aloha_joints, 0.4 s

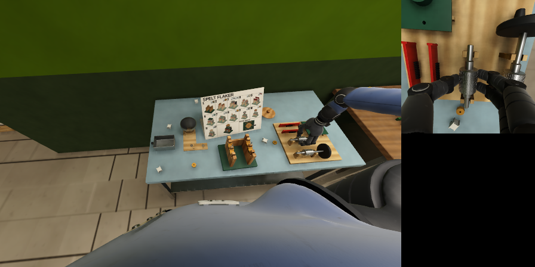R joints 87 87 -123 96 -55 -4 -75, 477 -765 60, 0 0 -100, -99 12 0, 32, tips 0 -28 176, 15 27 178, -15 27 178. Torso joints 925. Base. Camera 123 -26 894, 53 -10 -84, -20 -98 -1
[1.519, 1.516, -2.143, 1.683, -0.951, -0.077, -1.301, 0.21, 0.000, -0.028, 0.176, 0.015, 0.027, 0.178, -0.015, 0.027, 0.178, 0.925, 0.000, 0.000, 0.000]

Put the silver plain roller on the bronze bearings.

[1.523, 1.522, -2.137, 1.688, -0.962, -0.078, -1.303, 0.12, 0.000, -0.005, 0.167, 0.015, 0.009, 0.172, -0.015, 0.009, 0.172, 0.926, 0.000, 0.000, 0.000]
